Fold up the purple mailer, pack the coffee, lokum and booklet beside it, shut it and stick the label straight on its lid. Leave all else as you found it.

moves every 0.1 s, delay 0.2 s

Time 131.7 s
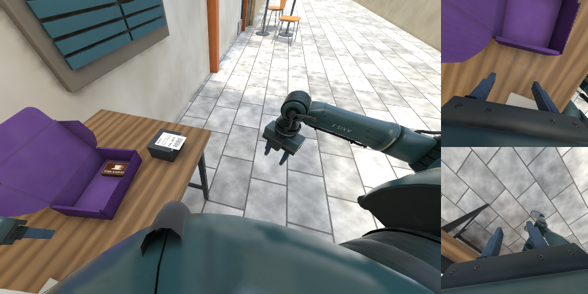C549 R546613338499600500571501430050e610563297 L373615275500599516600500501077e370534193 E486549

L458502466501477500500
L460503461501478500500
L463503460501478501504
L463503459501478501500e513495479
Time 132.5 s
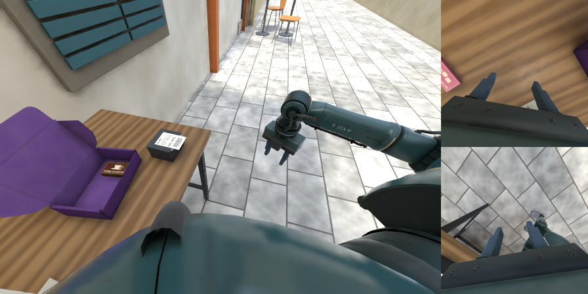C549 R546613338499600500571501430050e610562297 L338617243487598516577500563082e380530175 E486549

L464502457500478502500e505501493
L465502456501478501500
L466503457501478501503
L466504458500478501500
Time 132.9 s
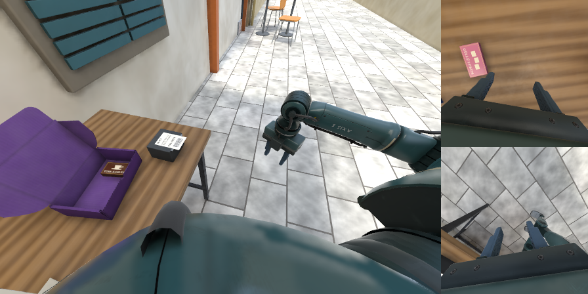C549 R546614338499600501571501430050e610562296 L322619224481598511552500585083e382531172 E486549

L468507463500480501500
L477521473500485501500e491513510
L487532486500492501500
L494523495500497501500
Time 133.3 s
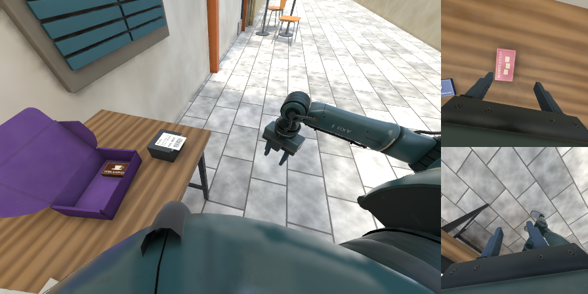C549 R546614338499600500571501430050e610563296 L309622206478597506524500597086e380534175 E486549

hold
L501500500
hold
L500503500500500500497
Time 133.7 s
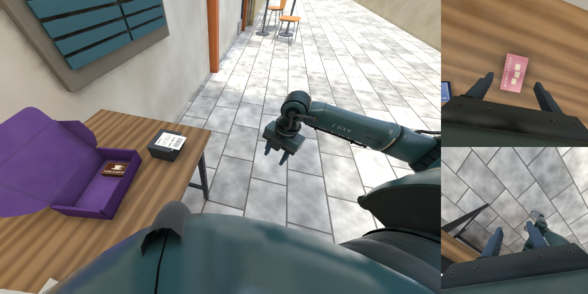C549 R546613338499600500571501430050e610562296 L307629204477597505519500598086e378536177 E486549

L497519500
L495535500500500500495
L495536501
L497527501
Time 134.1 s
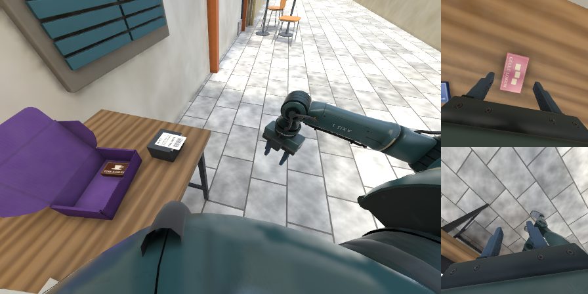C549 R546613338499600501571501430050e609562297 L306635204477597505519500598079e375539182 E486549

L499514500
hold
hold
L500500499500500500485
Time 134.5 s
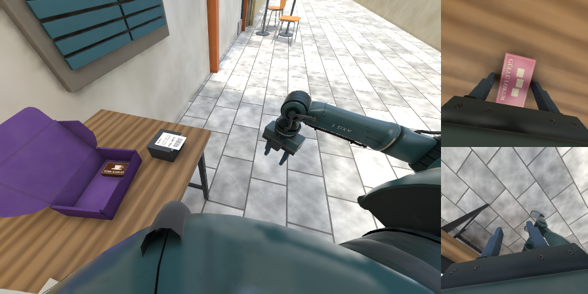C549 R546613338499600500571501430050e610562296 L305645204477597505519500598078e373542187 E486549

hold
hold
hold
L500500500500500500484
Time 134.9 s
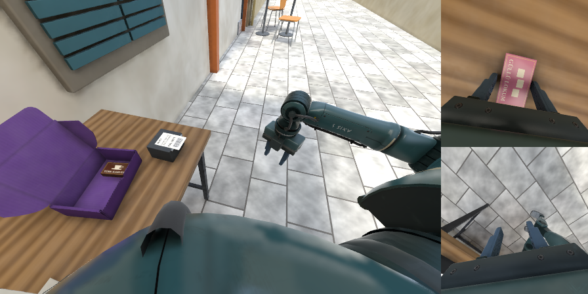C549 R546613338499600500571501430050e610562296 L305645204477597505519500598063e373542187 E486549

hold
hold
hold
hold
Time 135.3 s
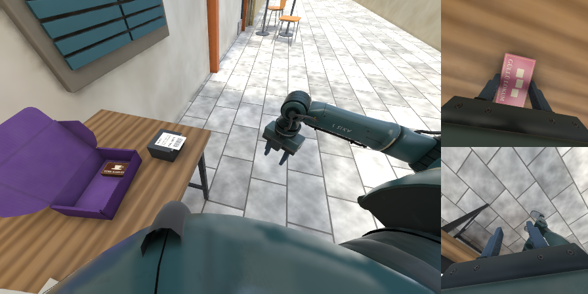C549 R546613338499600500571501430050e610562296 L305645204477597505519500598057e373542187 E486549

hold
L500498500
L501486501e505495489
L501472501e508489482
L499464500e509487481
L498466501e508489484
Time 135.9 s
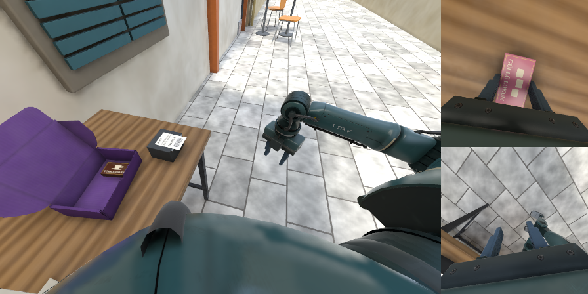C549 R546613338499600501571501430050e610562296 L305639204477597505519500598057e375539183 E486549

L499478501
L500493501500500500500
hold
hold
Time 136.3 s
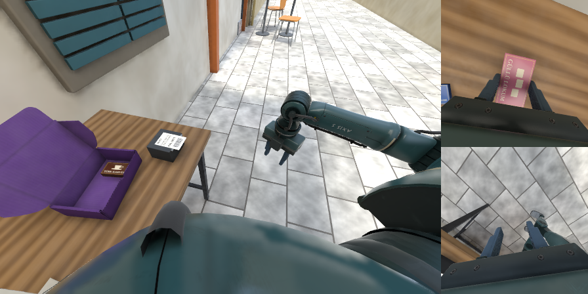C549 R546613338499600501571501430050e610562297 L305629205477597505519500598057e377536179 E486549

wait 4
L500500501
hold
L500500500
hold
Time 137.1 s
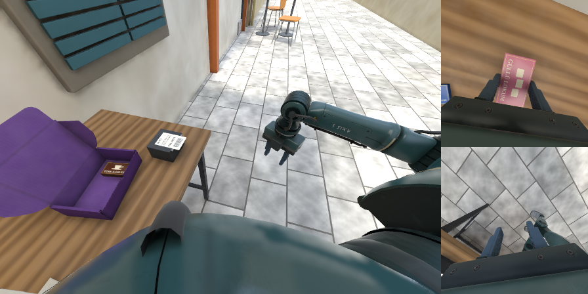C549 R546613338499600500571501430050e610562296 L305629205477597505519500598057e377536179 E486549

L501490500
L502472501
L511461505
L524462510500499499500e516482480
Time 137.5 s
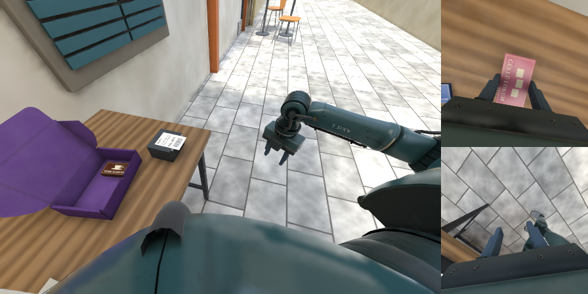C549 R546613338499600500571501430050e610562296 L305624205477597504519500598057e379534177 E486549

L534469516500499498500e518484480
L539474519500499498500e517484483
L542477520500499498500e516483486
L543480520500499498500e515486488
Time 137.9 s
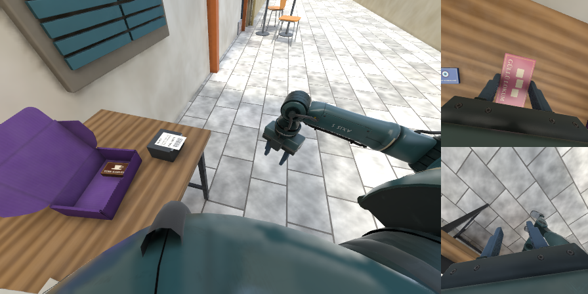C549 R546613338499600501571501430050e610562297 L318610211478597504518500598057e386526169 E486549

L544481522500499498500e512488492
L543483526500498497500e508490495
L542487531500498497500e501494501
L539492534e495497506
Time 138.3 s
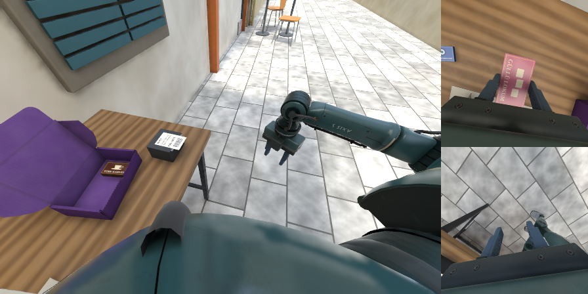C549 R546613338499600500571501430050e610562297 L336601221480598503515500599057e392520165 E486549

L536497538500499498500e487502513
L532502543500498497500e479508519
L530507546
L527510547500499498500
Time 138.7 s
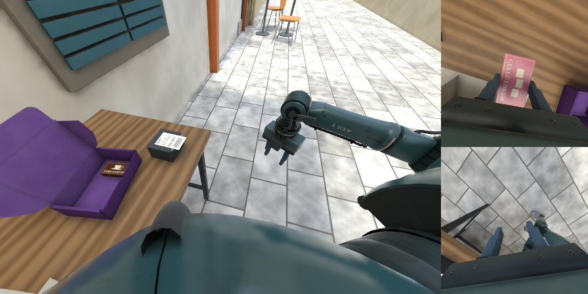C549 R546613338499600501571501430050e610562297 L352599237483599502513500599057e386521170 E486549

L526511545500499498500
L526511545500499498500
L526512544500499498500
L524512543
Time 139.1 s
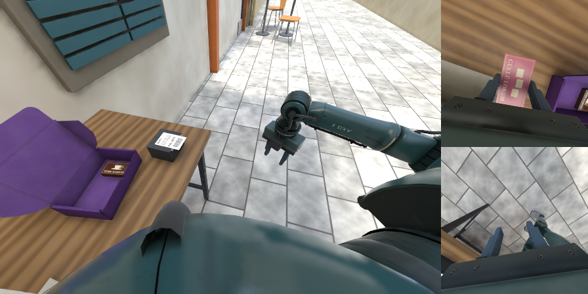C549 R546613338499600501571501430050e610562297 L363604257486599502512500599057e374527185 E486549

L523511543500499499500
L523510544500498498500
L524510545
L524509546500499498500
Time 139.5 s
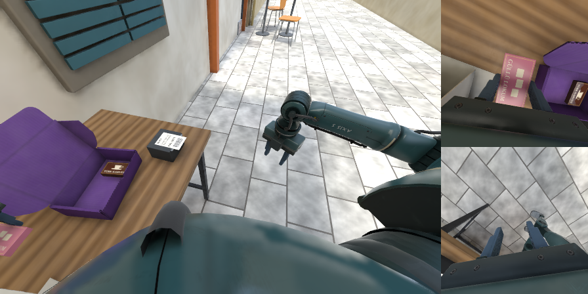C549 R546613338499600501571501430050e610562297 L373609276488599501509500600057e367537204 E486549

L524509546
L523510547500499499500
L523511546501498499500e506517550
L525511546501498498500e509514549
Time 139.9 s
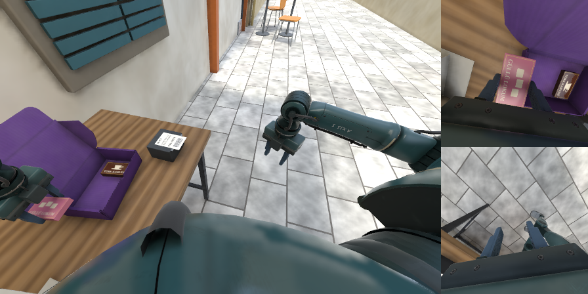C549 R546613337499600501571501430050e610562296 L383613295490600500508501600057e366546225 E486549

L520509534
L510504516
hold
hold
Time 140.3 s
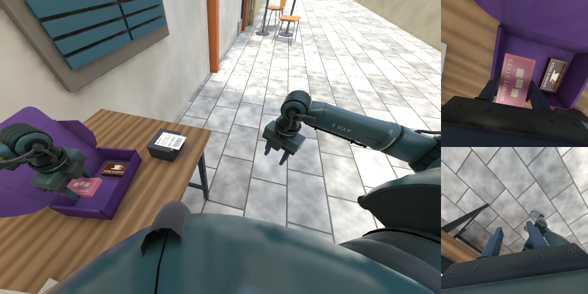C549 R546613337499600500571501430050e610562296 L391617309492600500506500600057e369551240 E486549

L500500500
L500508500
L499522499
L498534499
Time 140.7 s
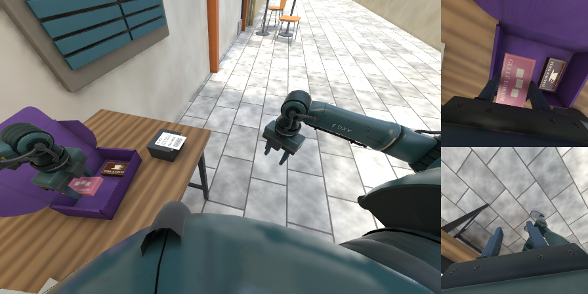C549 R546613338499600500571501430050e610562296 L391618310492600501506500600057e369551240 E486549

L498540499
L498540499
L499533500500500500500
L500526500
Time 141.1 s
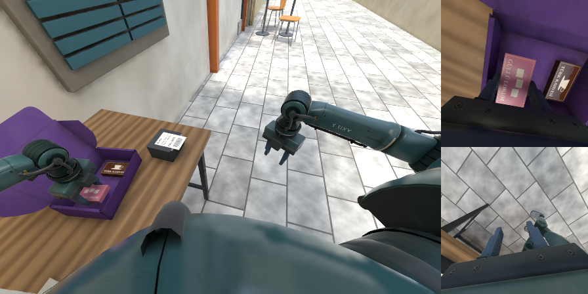C549 R546613337499600500571501430050e610562296 L390634309492600500506500600057e370557242 E486549

L501522500
L501515500500500500509
hold
L500504500500500499514
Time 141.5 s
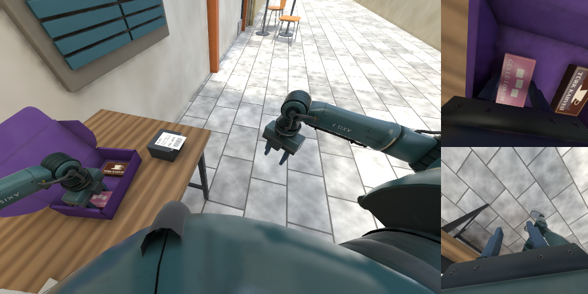C549 R546613338499600501571501430050e610562297 L390643310491600500506500600058e372561244 E486549

L499500500500500500508
hold
hold
hold
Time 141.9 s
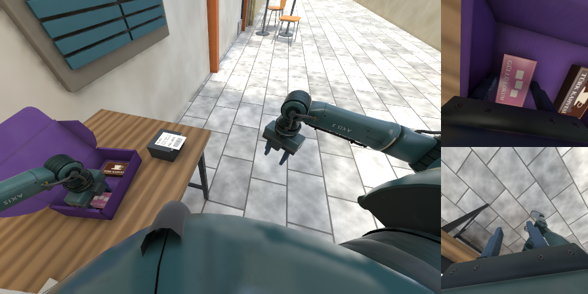C549 R546613338499600500571501430050e610562297 L390644309492600500506500600066e372561244 E486549

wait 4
L500480500
L501461501
L500453501e493479496
L499454499
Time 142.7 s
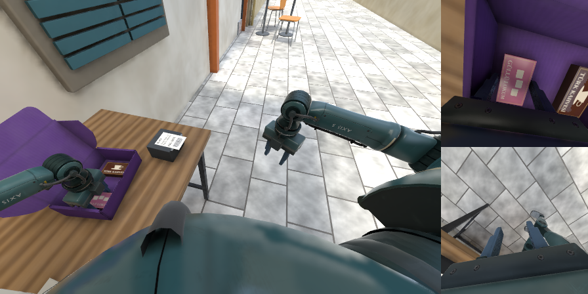C549 R546613337499600500571501430050e610562296 L390638309492600500506500600066e371558242 E486549

L494455493
L487460485500501499500
L478468473500502499500
L472478463499502499500
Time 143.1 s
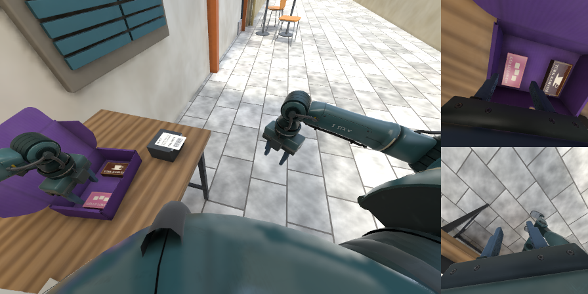C549 R546613337499600500571501430050e610562296 L389619307492600500506500600066e367550236 E486549

L468483460499502499500
L466484460500502498500
L466483460500503498500
L466482460499503499500
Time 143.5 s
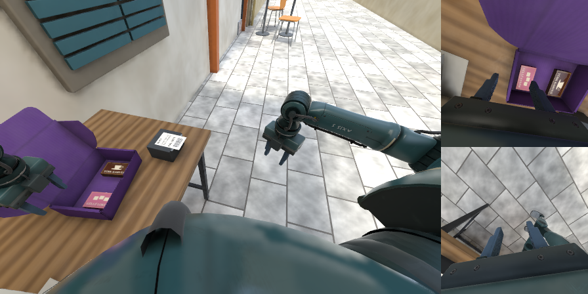C549 R546613338499600500571501430050e610562296 L376609292493600501510500600066e365542217 E486549

L466483460499502499500
L467486460499502499500
L466490459499502499500
L465495458500502499500e512489468
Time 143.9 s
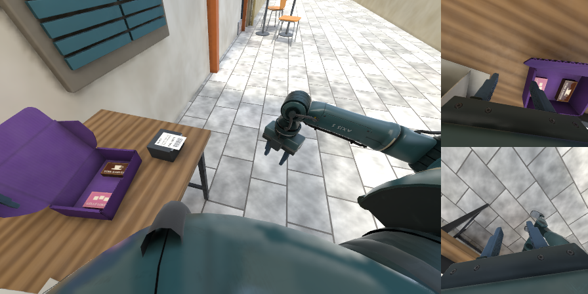C549 R546613338499600500571501430050e610562296 L362601275495600500513500599066e368534199 E486549

L464500458500502499500
L464504458500503499500
L465509459499503499500
L466512459499502499500
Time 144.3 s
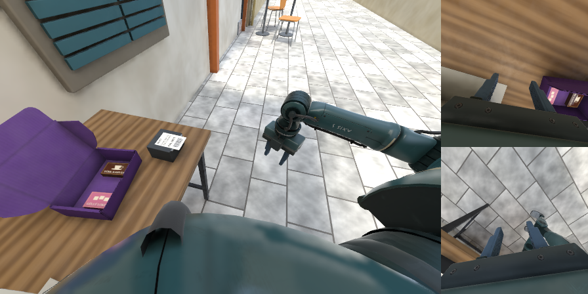C549 R546613338499600501571501430050e610562297 L347600257497600501517500599066e373529186 E486549

L467514460500502499500
L467515459500502500500
L467516459499503500500e502503496
L468516460499503499500
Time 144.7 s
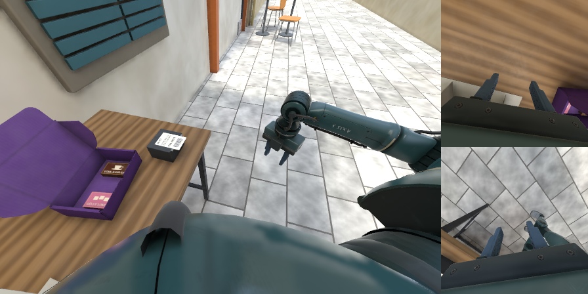C549 R546613338499600500571501430050e610562296 L332605239499600500520500598066e376527182 E486549

L468517460500502499500
L470516462500502500500
L481510476
hold
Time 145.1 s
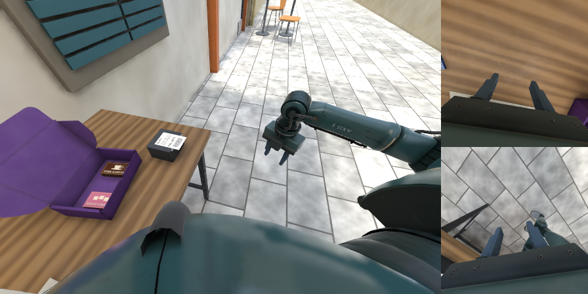C549 R546613337499600500571501430050e610562296 L318612221501600500523500597066e375529183 E486549

hold
hold
L499500500 B499501501
B495504510
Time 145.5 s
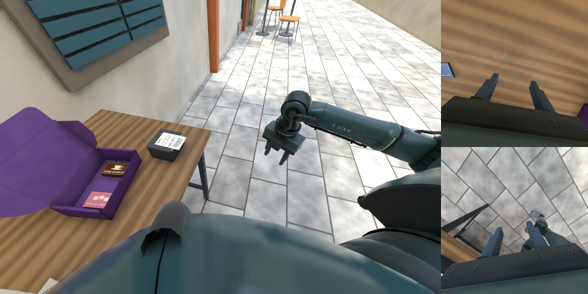C549 R546613337499600500571501430050e610562296 L315614217500600500525500597066e375529183 E486549

B489509526
B481514544
B475517556
B473519561
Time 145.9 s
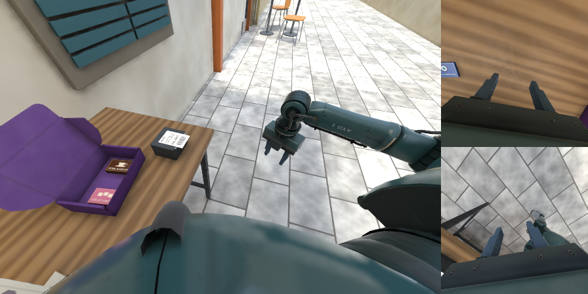C549 R546613337499600500571501430050e607562297 L315614217500600499525501597066e375529179 E486549

B474518558
B479515547
B486510532
B494504515
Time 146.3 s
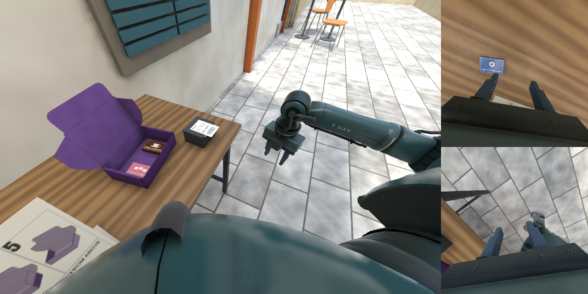C549 R546613338500600500571501430050e608562297 L315614217500600500524500597066e376529180 E486549

hold
hold
hold
hold
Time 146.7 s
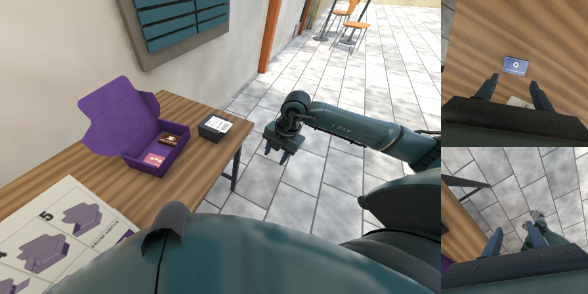C549 R546613337499600500571501430050e610562296 L315614217500600500524500597066e375529183 E486549

hold
hold
L500503500500500500514
L501506500500500500528
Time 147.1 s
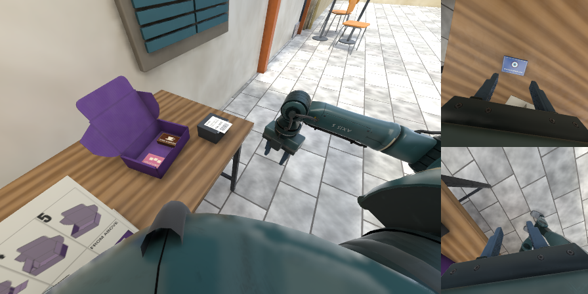C549 R546613338499600500571501430050e610562296 L315614217500600500524500597066e375529183 E486549

L501507500
L501508500500499500531
L501513499
L501519499500500500516
